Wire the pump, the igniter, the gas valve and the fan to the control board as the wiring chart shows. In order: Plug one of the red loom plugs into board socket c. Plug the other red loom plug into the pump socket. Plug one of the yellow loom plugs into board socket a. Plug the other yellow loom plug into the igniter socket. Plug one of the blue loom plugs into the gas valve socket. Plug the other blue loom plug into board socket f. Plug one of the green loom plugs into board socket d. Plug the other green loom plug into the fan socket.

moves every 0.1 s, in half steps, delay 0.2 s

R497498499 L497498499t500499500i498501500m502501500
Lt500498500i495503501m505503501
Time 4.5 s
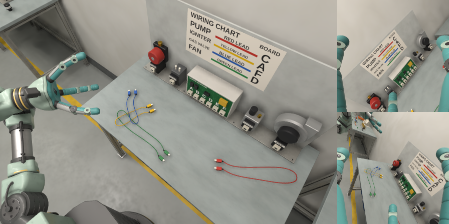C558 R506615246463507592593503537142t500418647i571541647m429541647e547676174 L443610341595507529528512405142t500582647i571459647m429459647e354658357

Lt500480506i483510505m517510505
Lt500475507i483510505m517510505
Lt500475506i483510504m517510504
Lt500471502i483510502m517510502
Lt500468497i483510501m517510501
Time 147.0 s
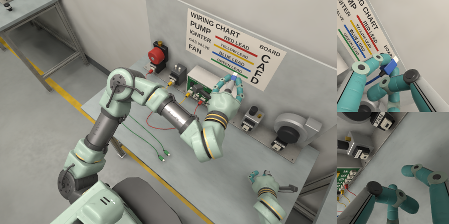C558 R593722310532567567471575440036t500529602i522512646m478512647e579707204 L545623355543503590501400503022t500471602i514495650m487496649e465616345

hold
hold
hold
hold
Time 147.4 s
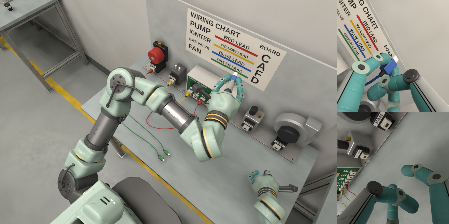C558 R593722310532567567471575440036t500529602i522512646m478512647e579707204 L545623355543503590501400503022t500472603i514495650m487496649e465616345

hold
hold
hold
hold
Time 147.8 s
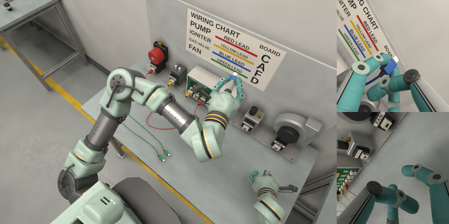C558 R593722310532567567471575440036t500529602i522512646m478512647e579707204 L545623355543503590501400503022t500471602i514495650m487496649e465616345

hold
hold
hold
hold
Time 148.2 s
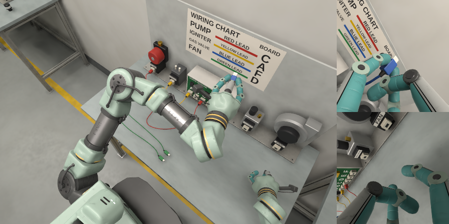C558 R593722310532567567471575440036t500529602i522512646m478512647e579707204 L545623355543503590501400503022t500472603i514495650m487496649e465616345

hold
hold
hold
hold
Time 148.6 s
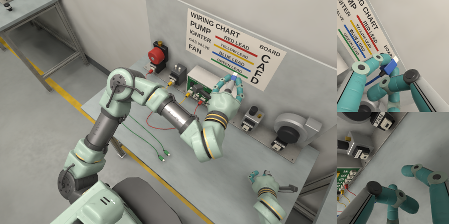C558 R593722310532567567471575440036t500529602i522512646m478512647e579707204 L545623355543503590501400503022t500471602i514495650m487496649e465616345

hold
hold
hold
hold
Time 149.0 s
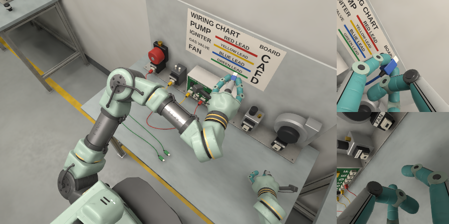C558 R593722310532567567471575440036t500529602i522512646m478512647e579707204 L545623355543503590501400503022t500472603i514495650m487496649e465616345

hold
hold
hold
hold
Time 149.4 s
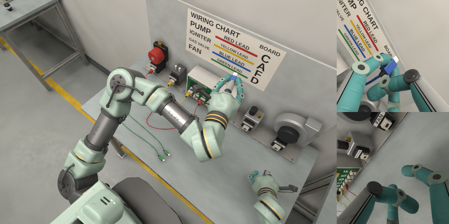C558 R593722310532567567471575440036t500529602i522512646m478512647e579707204 L545623355543503590501400503022t500471602i514495650m487496649e465616345

hold
hold
hold
hold
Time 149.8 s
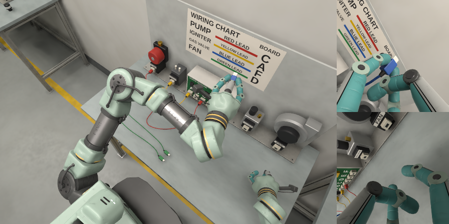C558 R593722310532567567471575440036t500529602i522512646m478512647e579707204 L545623355543503590501400503022t500472603i514495650m487496649e465616345

hold
hold
hold
hold
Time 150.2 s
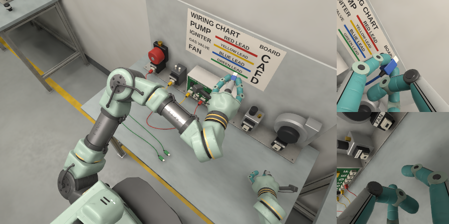C558 R593722310532567567471575440036t500529602i522512646m478512647e579707204 L545623355543503590501400503022t500471602i514495650m487496649e465616345

hold
hold
L504530488498504501500
L513564473496510502500
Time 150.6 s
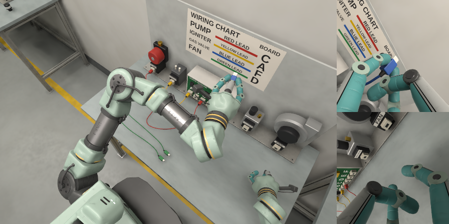C558 R593722310532567567471575440036t500529602i522512646m478512647e579707204 L545623355543503590501400503022t500472603i514495650m487496649e465616345

L523600461491518506500
L528616452488526507500
L530624451483530511500e537572533
L530628451479532513500
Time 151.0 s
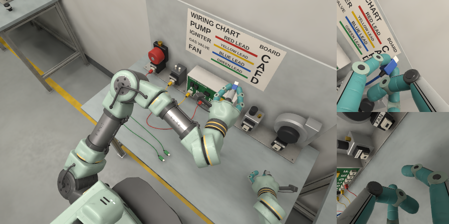C558 R593722310532567567471575440036t500529602i522512646m478512647e579707204 L549635350550507587504400506022t500471602i514495650m487496649e468620346

L531628453476528516500
L533630454475522519500
L537630457475514519500
L537632459474508521500
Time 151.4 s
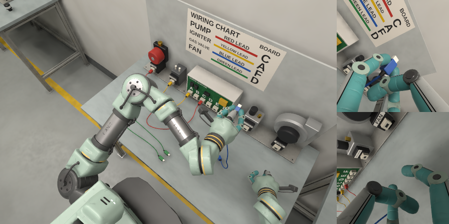C558 R593722310532567567471574440036t500529602i522512646m478512647e579707205 L554653343560519578511402515022t500472603i514495650m487496649e472628350

L540632465474502521500e557586492
L539632469472500522500e555592491
L540634477472500522500
L541634483472500522500
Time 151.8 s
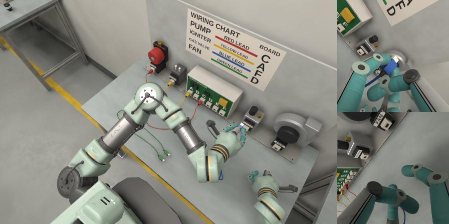C558 R593722310532567567471575440036t500529602i522512646m478512647e579707204 L560674337560535571523406527022t500471602i514495650m487496649e480639349

L542634492474500521500
L541634501474500521500
L544632512476502521500
L544632523479502517500
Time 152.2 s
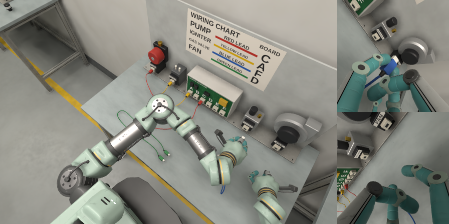C558 R593722310532567567471574440036t500529602i522512646m478512647e579707205 L567696334555552565533415540022t500472603i514495650m487496649e488653348

L542628539482502514500
L541624553486500512500
L541618570490500508500
L540610583493500505500
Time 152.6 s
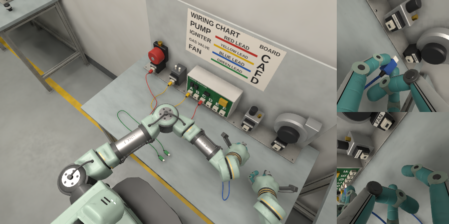C558 R593722310532567567471575440036t500529602i522512646m478512647e579707205 L575717338549565558542424549022t500471602i514495650m487496649e491669347

L536600595
L531586604
L526570602
L520552591
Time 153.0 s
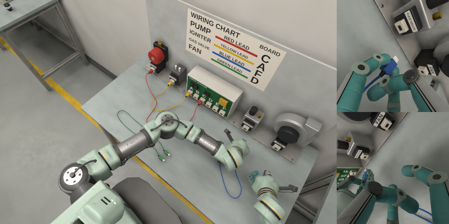C558 R593722310532567567471575440036t500529602i522512646m478512647e579707205 L581735350546569556544427553022t500472603i514495650m487496649e491682347

L510530563
L504512535
hold
hold
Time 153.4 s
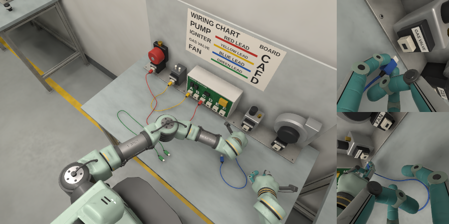C558 R593722310532567567471574440036t500529602i522512646m478512647e579707204 L585744363547569556544427552022t500471602i514495650m487496649e490689347

hold
L505492511505500502500
L515488520509500505500
L519486525510500504500
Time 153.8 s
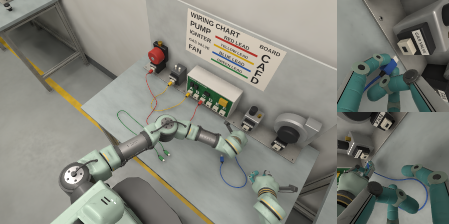C558 R593722310532567567471575440036t500529602i522512646m478512647e579707204 L585744364547568556544427552022t500472603i514495650m487496649e489689347

L517488521
L510492515
L505494511
L504496509
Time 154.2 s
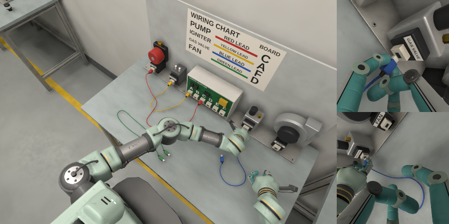C558 R593722310532567567471575440036t500529602i522512646m478512647e579707204 L588743368545567559546426549022t500471602i514495650m487496649e492689344

L504498509
L505498511
L505496511
L505496511
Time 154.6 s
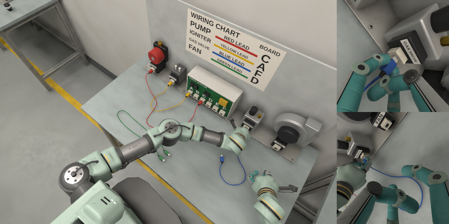C558 R592722310532567567471575440036t500529602i522512646m478512647e579707204 L589743369545567559546426549022t500472603i514495650m487495649e493689342

hold
hold
hold
hold
